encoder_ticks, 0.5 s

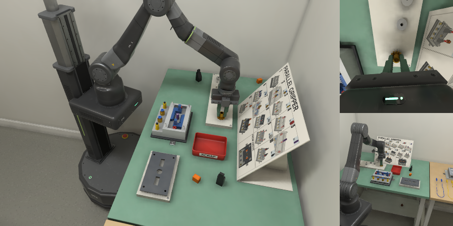R joints -13 47 73 0 60 82, 628 66 45, 0 0 -100, 93 36 0, 18. Torso joints 430. Base. Camera 773 -735 774, -33 65 -68, 89 45 -1
1898,2579,2880,2047,2731,2979,18,430,0,0,2048

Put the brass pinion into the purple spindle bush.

1904,2533,2887,2047,2770,2976,0,430,0,0,2048
